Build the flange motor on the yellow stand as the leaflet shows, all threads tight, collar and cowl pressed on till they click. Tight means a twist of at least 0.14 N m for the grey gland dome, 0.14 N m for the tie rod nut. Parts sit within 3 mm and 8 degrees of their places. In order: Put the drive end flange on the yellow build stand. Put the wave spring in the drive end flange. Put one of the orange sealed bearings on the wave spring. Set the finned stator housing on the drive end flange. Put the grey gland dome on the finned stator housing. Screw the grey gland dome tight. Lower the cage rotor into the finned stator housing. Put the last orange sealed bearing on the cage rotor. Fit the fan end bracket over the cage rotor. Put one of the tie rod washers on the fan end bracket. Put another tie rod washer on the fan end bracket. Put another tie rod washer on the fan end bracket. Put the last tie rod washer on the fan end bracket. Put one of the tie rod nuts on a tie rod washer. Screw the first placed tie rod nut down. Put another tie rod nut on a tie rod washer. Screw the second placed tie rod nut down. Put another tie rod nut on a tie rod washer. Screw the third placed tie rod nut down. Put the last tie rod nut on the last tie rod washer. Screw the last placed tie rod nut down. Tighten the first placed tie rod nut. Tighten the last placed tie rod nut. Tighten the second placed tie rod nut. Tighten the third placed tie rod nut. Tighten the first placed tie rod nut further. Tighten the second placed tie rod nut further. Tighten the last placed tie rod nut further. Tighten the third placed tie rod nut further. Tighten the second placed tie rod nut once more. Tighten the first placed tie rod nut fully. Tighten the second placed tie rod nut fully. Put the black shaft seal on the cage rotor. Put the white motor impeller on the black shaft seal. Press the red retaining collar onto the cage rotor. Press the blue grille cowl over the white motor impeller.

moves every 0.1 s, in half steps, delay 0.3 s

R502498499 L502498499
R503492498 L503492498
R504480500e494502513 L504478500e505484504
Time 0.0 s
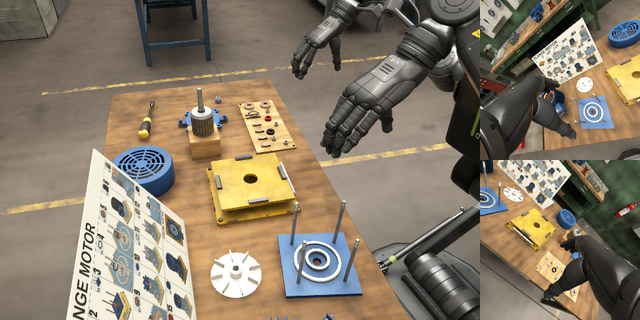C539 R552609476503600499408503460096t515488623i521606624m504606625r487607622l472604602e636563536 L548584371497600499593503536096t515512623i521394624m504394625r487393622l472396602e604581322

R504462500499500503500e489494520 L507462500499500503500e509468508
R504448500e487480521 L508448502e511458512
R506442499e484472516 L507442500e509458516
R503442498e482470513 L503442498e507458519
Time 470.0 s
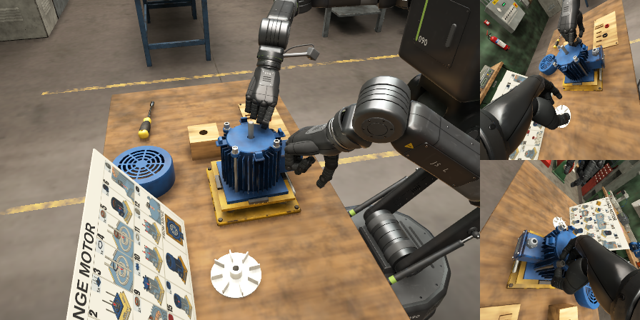C539 R514630443491599505488504401010t518529607i517565608m507543574r490540566l478539559e543577541 L532611376497600502572504431022t515479624i515428625m506456574r490460566l479461559e614601346

hold
hold
R501498502
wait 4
Rt500504500i501495500
R502498503498502501500
Rt500504500
R500498504500502500500t500501499i500499499
Ri500497498m500500499r500500499
Rt500502498i500495497m500500497r500500497l501500497
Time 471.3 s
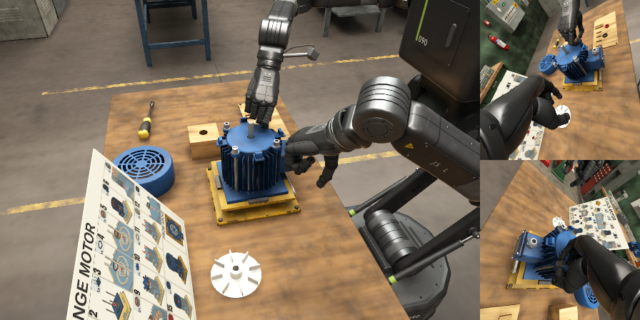C539 R514630443491599504487503401005t518532607i518561608m507543574r490540566l478539559e543577542 L532611376497600502572504431022t515479624i515428625m506456574r490460566l479461559e614601346

Ri501495498
Rt500503499i501495498m500500497r500500497
Rt500503499i501494498m500500497r500500497l501501498
R502498503500504500500t501504498i501493497m500500497l501501498
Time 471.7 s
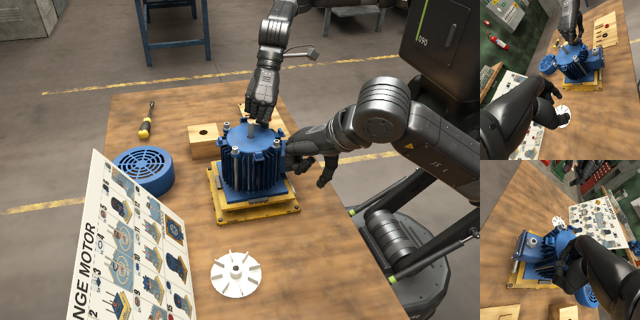C539 R514630443491599505487503401002t518534605i518559607m507544572r490540563l479539557e543577542 L532611376497600502572504431022t515479624i515428625m506456574r490460566l479461559e614601346

R502498503500506500500m500500497r500500497l500500498
R503500505500506500500t501505498i502492496m500500497l500500498
R503500505500506500500m500500497r500501497l500500498
Rm500500497l500501498
R505500504500502500500m500500497r500501498l500501498
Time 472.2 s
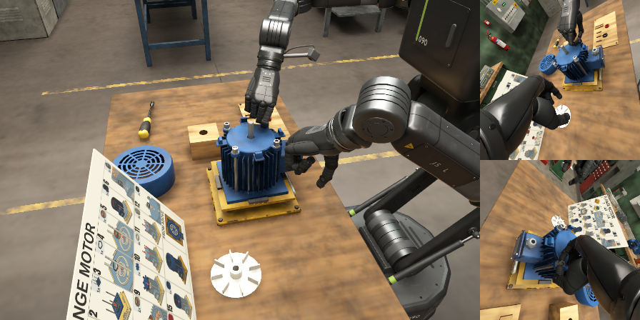C539 R514630443491599505484503401002t518534605i518559608m507544568r490540560l479540554e543577541 L532611376497600502572504431022t515479624i515428625m506456574r490460566l479461559e614601346

hold
Rm500501498r499501499l500501499
Rt501506498i501491496
R503500505500504500500t501508497i501489495r500501499
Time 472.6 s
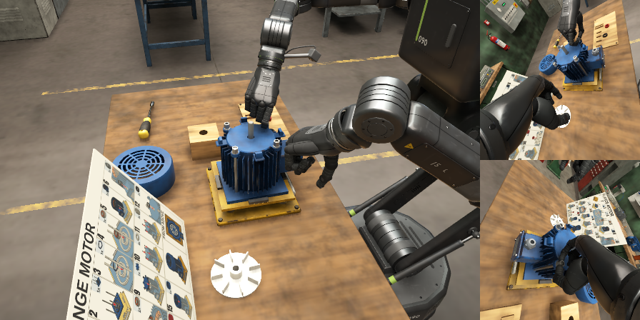C539 R514630443491599505482503402001t518535605i519559608m507544564r490541557l478541552e543577542 L532611376497600502572504431022t515479624i515428625m506456574r490460566l479461559e614601346

R503500505500506500500r500501499
R503502505500508500500t501508496i501489494
R503502505500508500500
hold
hold
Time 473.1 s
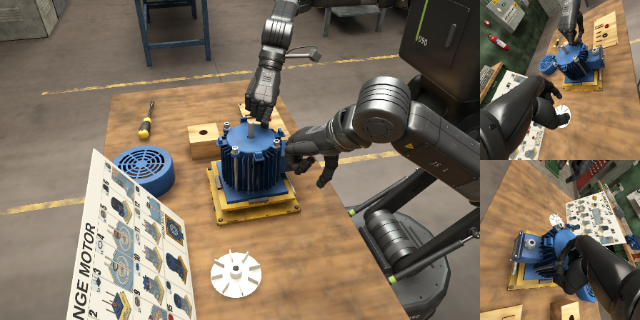C539 R514630443491600505479503402002t517535606i519559608m507545563r490543556l478542551e543577542 L532611376497600502572504431022t515479624i515428625m506456574r490460566l479461559e614601346

hold
R501502506500504500500t503510495i503487493
R501502506500506500500t503511494i503487492
R503502505502508499500i502486492
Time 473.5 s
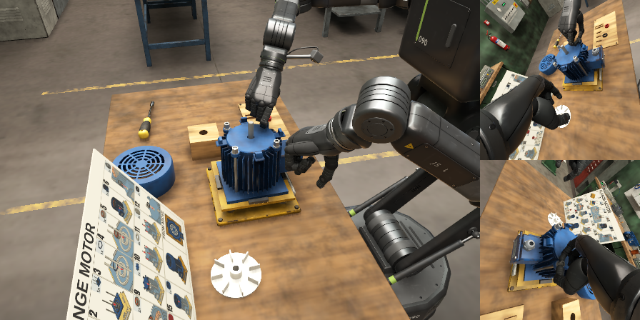C539 R514630443491600505477503403002t517535605i518559608m507545563r490543556l478542551e543577542 L532611376497600502572504431022t515479624i515428625m506456574r490460566l479461559e614601346

R505500504502508499500t502512495i497486492
Rt502510496i498491495
Ri502490494l501500500
Rt500508497i501493496
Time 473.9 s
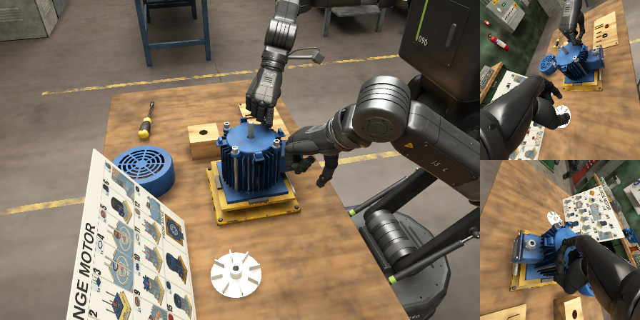C539 R515631443492600506473503404000t517537603i521554606m507545563r490543556l477542551e543577542 L532611377497600502572504431022t515479624i516427625m507456574r490460566l478461559e614601346

Ri501493497
hold
Rt501509497i501491495
R489494504
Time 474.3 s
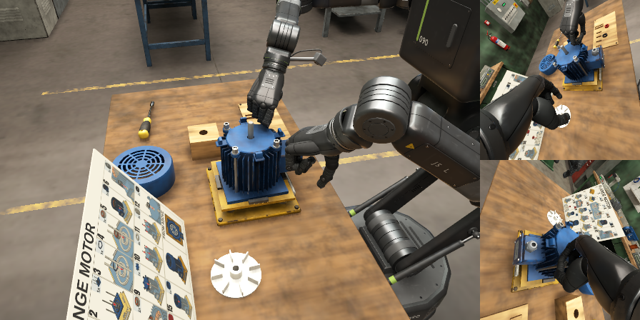C539 R516631443492600506472503404000t518542602i520549605m507544562r490543556l477542551e543577542 L532611376497600502572504431022t515479624i516428625m506456574r490460566l478461559e614601346

Rt502510497i501491494
Rt503510496
R489494504t503508497i501494495m500500501r500500501
R490492503t503499501i500503499m500499505r500499504l501498503
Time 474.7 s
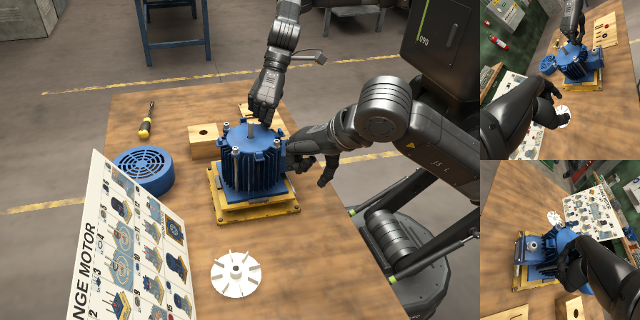C539 R516631443492600506472503404000t516543603i520548606m507545562r490543556l478542551e543577541 L532611376497600502572504431022t515479624i515428625m506456574r490460566l479461559e614601346

R492488502t502489503i498514501m499499509r500499505l501499505
R495486503t502486505i498517502m499500508r500497507l501498507
R496486505t501487505i497516502m500500506l501498504
R496488505t500493501i497511501m500500502l501499503
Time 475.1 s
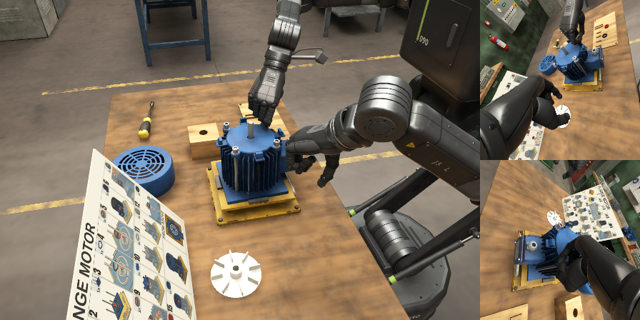C539 R516630443492599506472503404000t517544603i520548605m507544565r490542558l478541553e543577542 L532611377497600502572504431022t515479624i515428625m506456574r490460566l479461559e614601346

R499490503i499504500m500500503r500500502l500500502
Ri500499500m500500502
hold
Rr500501501
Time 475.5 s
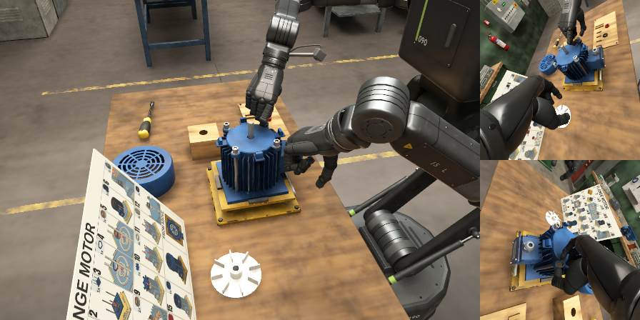C539 R515628443492600506471503404012t517529607i517568608m506543573r490539564l479539559e543576542 L532611376497600502572504431022t515479624i515428625m506456574r490460566l479461559e614601346

hold
hold
R499498503501492502500
R497496502501482502500
R496496500498478501500
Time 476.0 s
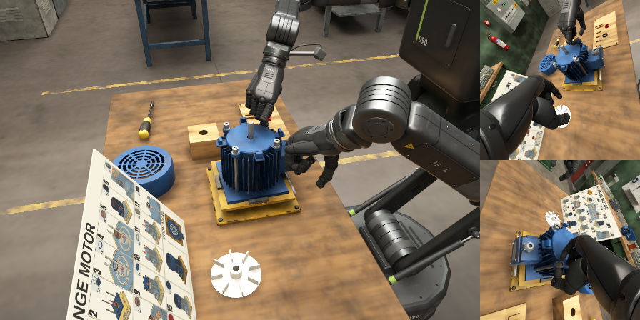C539 R515628443492600506471503404011t517528606i517565608m506543574r490540566l478539560e543575542 L532611376497600502572504431022t515479624i515428625m506456574r490460566l479461559e614601346

R496496500498476501500
R497498502500478500500
R498498501500480500500
hold
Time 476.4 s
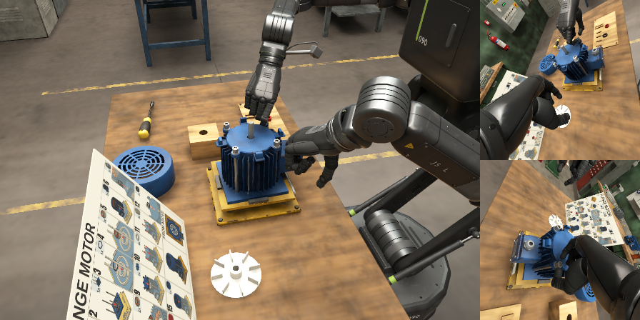C539 R514628443491599504485503401011t517528606i517565608m506543574r490540566l478539560e543576542 L532611376497600502572504431022t515479624i515428625m506456574r490460566l479461559e614601346

R503498501498496501500e499496498
R503498501
hold
R499500503
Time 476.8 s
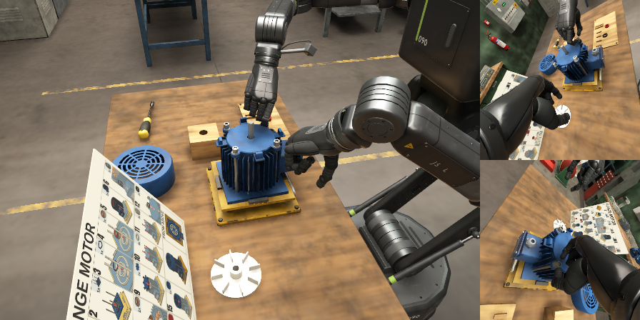C539 R514628442490599503494503400011t517528606i517565608m506543574r490540566l478539560e543576541 L532611376497600502572504431022t515479624i515428625m506456574r490460566l479461559e614601346

R499506503500502500500
R499510503500504500500
R501508502500508500500
R501502502500508500500
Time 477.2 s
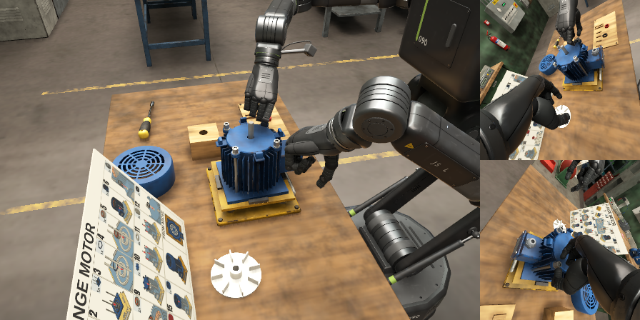C539 R513628442490599503494503400011t517528606i517565608m506543574r490540566l478539560e543576541 L532611376497600502572504431022t515479624i515428625m506456574r490460566l479461559e614601346

hold
R502498503500502500500
hold
hold
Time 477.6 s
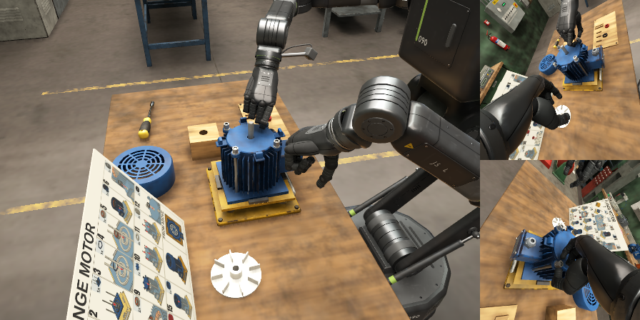C539 R513630442490599504489503401011t517528606i517565608m506543574r490540566l478539560e543577541 L532611376497600502572504431022t515479624i515428625m506456574r490460566l479461559e614601346

hold
hold
R502498503
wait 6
R502498503
hold
hold
hold
hold
hold
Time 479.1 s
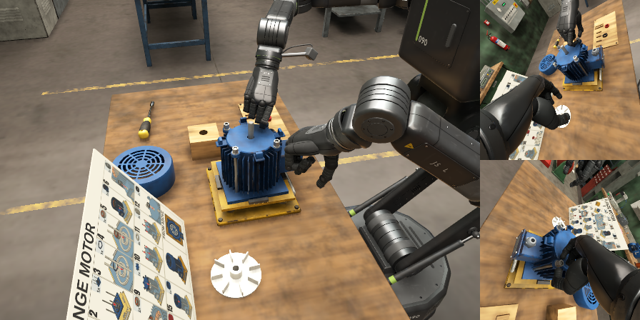C539 R513630443490599504489503401011t517528606i517565608m506543574r490540566l478539560e543577541 L532611376497600502572504431022t515479624i515428625m506456574r490460566l479461559e614601346

R504498502t500504500i500495500
R504500502500502500500
Rt500504500
R502498503500502500500i500498500
Rt500502500
Rt500499499i500497499m500500499l500500499
Rt501501498i501495497m500500497r500500497l501500497
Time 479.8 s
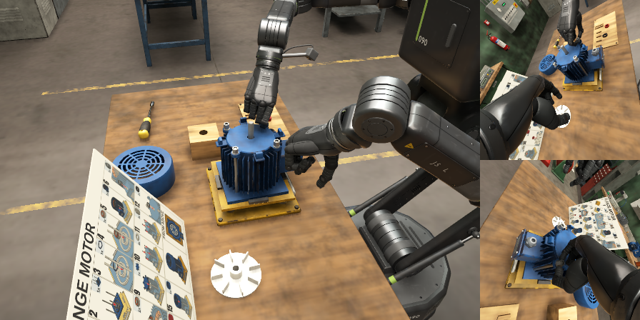C539 R514630443490599504488503401005t517532606i518561608m506543574r490540566l478539560e543577542 L532611376497600502572504431022t515479624i515428625m506456574r490460566l479461559e614601346

hold
Rt500503499i501494498m500500497r500500497
R502498503500504500500t500504498i501493497m500500497r500500497l501500498
R502498503500506500500m500500497l500500498
R502498503500508500500t500505498i501492496m500500497r500500497l500500498
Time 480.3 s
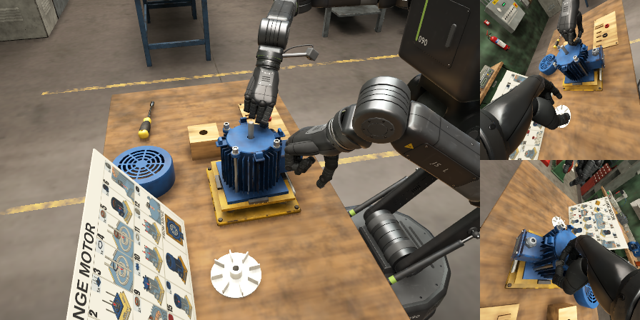C539 R514630443490599504488503401003t518534605i518559607m506543572r490540563l479539557e543577542 L532611376497600502572504431022t515479624i515428625m506456574r490460566l479461559e614601346

R500498504500506500500i501492497m500500497r500500497l500500498
R500498504500504500500m500500497l500501498
Rt501505498m500500497r500501497l500501498
R500498504m500500497l500501498
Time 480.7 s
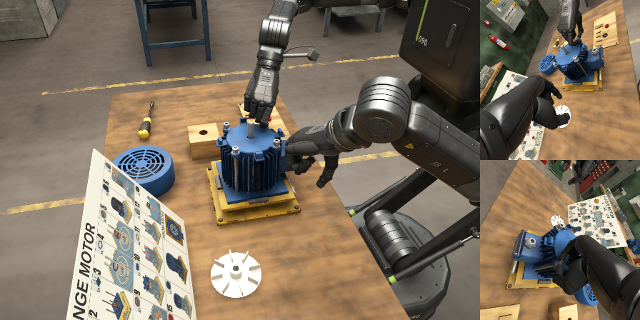C539 R514630443491599505484503401002t518534605i518559608m507543568r490540561l479539555e543577541 L532611376497600502572504431022t515479624i515428625m506456574r490460566l479461559e614601346

hold
R500498504500502500500t501506497i502491495m500501498r499501499l500501499
R500498504500504500500t501508496i502490494l500501499
R500500504500506500500m500501499r500501499
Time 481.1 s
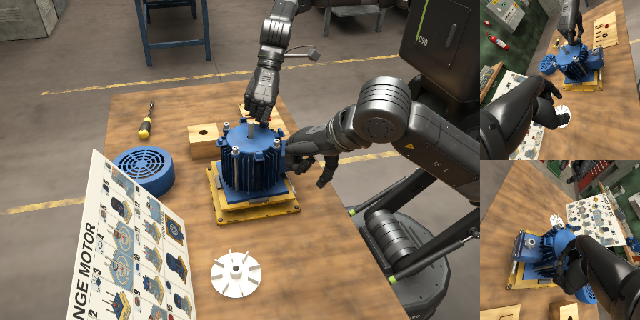C539 R514630443491599505483503402002t517534605i518559608m507544565r490541557l479540552e543576541 L532611376497600502572504431022t515479624i515428625m506456574r490460566l479461559e614601346

R502500503500508500500r500501499
R502498503500508500500
hold
hold
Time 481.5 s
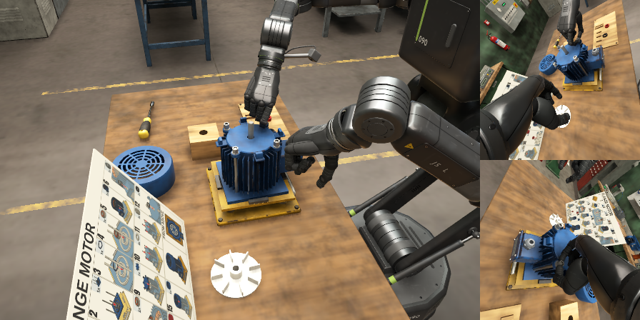C539 R514630443491599505480503402002t517534605i518558608m507545563r490542556l478542551e543576541 L532611376497600502572504431022t515479624i515428625m506456574r490460566l479461559e614601346

R500500504500504500500t502510495i502488493r500501500
R500500504500506500500t502511495
R502500503500508500500i503487492
R502500503500508500500t503511494
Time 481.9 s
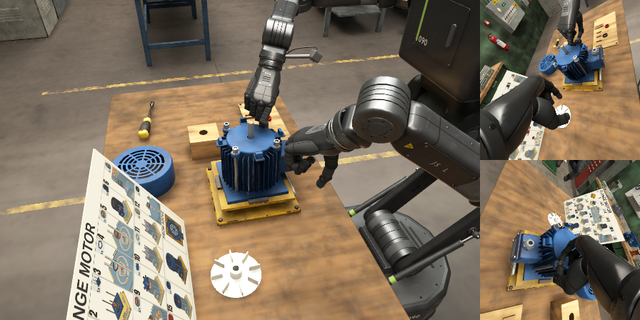C539 R514630443491599505478503403002t517535605i518558608m507545562r490542556l478542551e543576541 L532611376497600502572504431022t515479624i515428625m506456574r490460566l479461559e614601346

hold
hold
hold
R502502503500506500500t503513493i503485491
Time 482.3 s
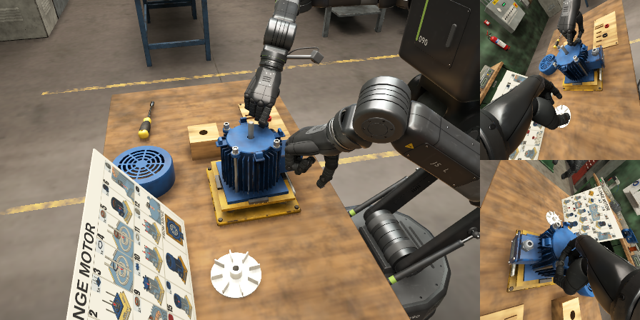C539 R514630443491599505473503404002t517535605i518559608m507545562r490543556l478542551e543576541 L532611376497600502572504431022t515479624i515428625m506456574r490460566l479461559e614601346

R502502503500510500500
R503500505500510500500t503514493
R500500504500510500500
hold
hold
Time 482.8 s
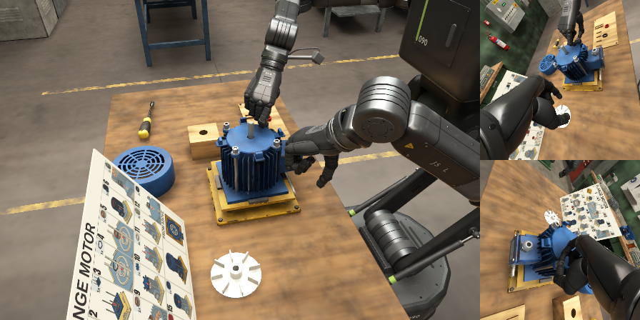C539 R514630443492600505470502405002t516535605i518559608m507545562r490543556l478542551e543576541 L532611376497600502572504431022t515479624i515428625m506456574r490460566l479461559e614601346

R500500504
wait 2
R501500506501506502500
R500498507501510502500
R500500507502510499500
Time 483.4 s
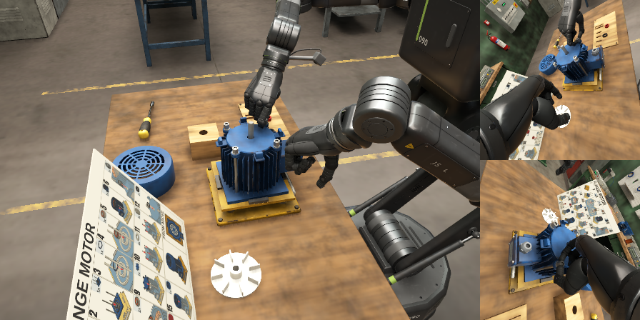C539 R514630443492600505466502406002t516534606i518559608m507545562r490543556l478542551e543577541 L532611376497600502572504431022t515479624i515428625m506456574r490460566l479461559e614601346

R500500507502510499500
R500500507500508500500t505514493
Re500494500
hold
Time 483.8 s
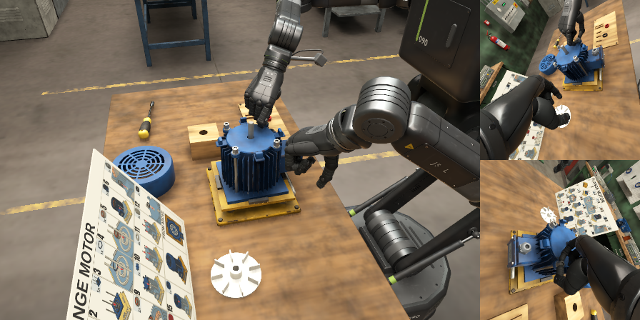C539 R514630443492599506462503408002t515534606i518559608m507545562r490543556l478542551e543576541 L532611376497600503572504431022t515479624i515428625m506456574r490460566l479461559e614601346

hold
R498500508500506500500
R498500508500510500500t506514492
R501500506500510500500
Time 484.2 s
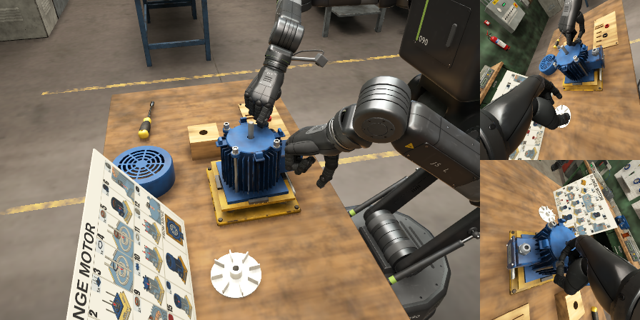C539 R514630443492599506459503409002t515534606i518559608m507545562r490543556l478542551e543576541 L532611376497600502572504431022t515479624i515428625m506456574r490460566l479461559e614601346

R503500505500510500500
hold
hold
hold
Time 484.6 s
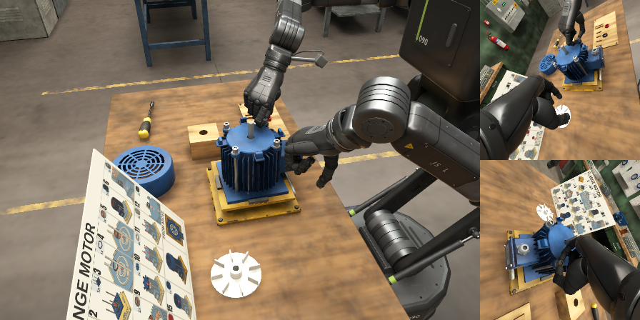C539 R513630443492600506455502411002t517535606i518559608m507545562r490543556l478542551e543576541 L532611376497600502572504431022t515479624i515428625m506456574r490460566l479461559e614601346

R503500505502498499500t502507497i501492496
R505498504502494499500t500499500i500499500
R503498505500492500500i500501500
R502498503500490500500t500498500i500501500
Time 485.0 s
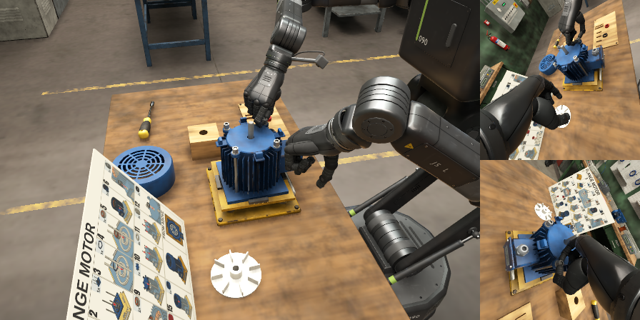C539 R513630443493600507453502412002t517535606i518559608m507545562r490543556l478542551e543576540 L532611376497600502572504431022t515479624i515428625m506456574r490460566l479461559e614601346

R502496503500492500500t500497500i500502500
R501494502500494500500t500497500i500502500
R501488502t500497500i499505499m500499504r500498503l500499503
R500484500i499505499m500499506r500499503
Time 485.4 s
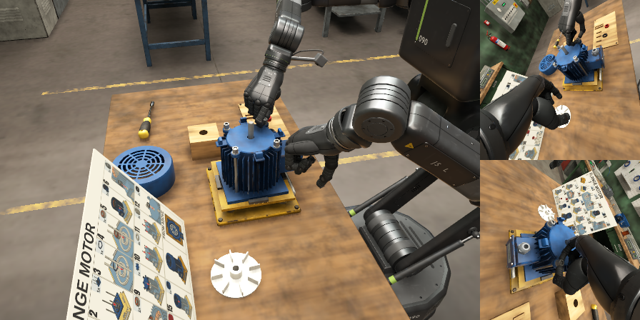C539 R513630443493599507459503409005t517533606i518561609m507545562r490543556l478542551e543576541 L532611376497600502572504431022t515479624i515428625m506456574r490460566l479461559e614601346

R501486502i500503499m500501507r500498506l501498506
Rt500499501i500500499m500500506r500500504
Ri500499500m500500505r500499503l500500503
Rm500499504r500500502l500500502
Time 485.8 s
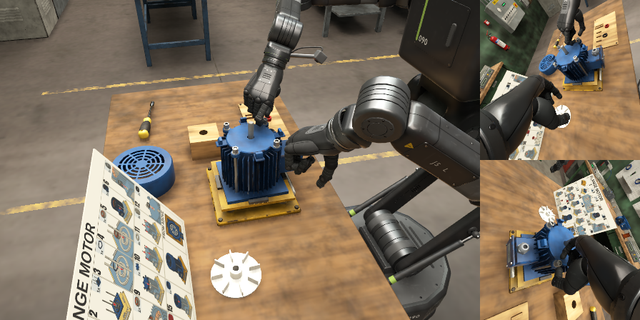C539 R513628443492599507460503408010t517530606i517566608m507544567r490542559l478541554e543575541 L532611376497600502572504431022t515479624i515428625m506456574r490460566l479461559e614601346

R501494502r500500502l500500502
R502474503r500500502
R501452506r500500502
R500440504
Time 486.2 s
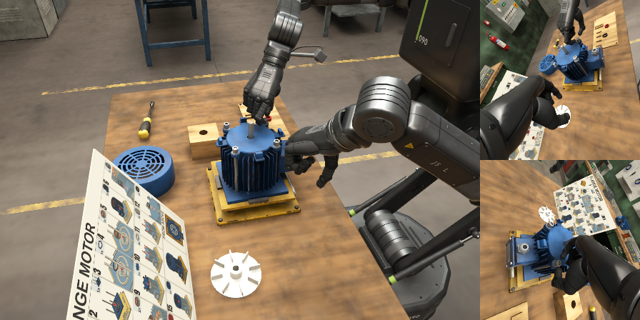C539 R513627443493599507460503408011t517529607i517566608m507543574r490541564l478539558e543574541 L532611376497600502572504431022t515479624i515428625m506456574r490460566l479461559e614601346

R501444502r500499501
R503466501
R501486502
Re499492498
